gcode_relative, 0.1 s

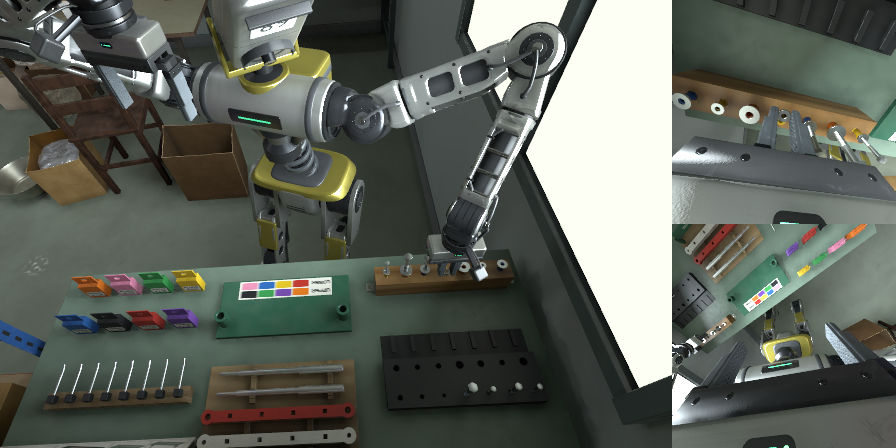R 274 -51 544, 0 0 -100, 0 -100 0, 110. L 162 447 100, 0 0 -100, 38 -93 0, 17. Base. Camera 634 390 881, -54 -24 -81, -33 94 -6

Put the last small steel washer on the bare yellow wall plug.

T2 G91 G1 X-4.5 Y-2.1 Z-1.2 A0.0 B0.0 C0.0 S0.0
